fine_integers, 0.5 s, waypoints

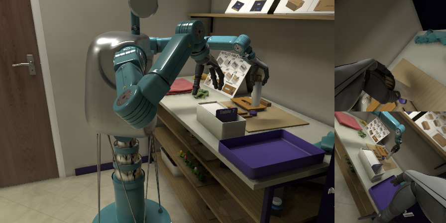R 338 -314 1123, 0 -1 -100, 77 64 -1, 96, tips 15 -12 123, 21 106 124, 4 106 125. L 671 114 1033, 0 0 -100, -99 -17 0, 35, tips 15 -20 124, 21 -70 125, 4 -71 125. Base. Camera 187 -1226 1375, 1 94 -34, 100 -2 0
33783,-31425,112261,-13283,-28461,107,9600,1504,-1200,12308,2118,10568,12423,407,10621,12530,67112,11426,103278,23977,-20248,-38,3478,1515,-2040,12426,2102,-6981,12490,364,-7054,12519,0,0,0

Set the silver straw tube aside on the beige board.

33777,-31405,112262,-13277,-28457,82,9600,1501,-1189,12311,2123,10560,12426,403,10614,12531,68711,8497,98535,24015,-20289,55,2007,1553,-3730,12034,2048,-5939,12248,403,-6424,12339,0,3,1
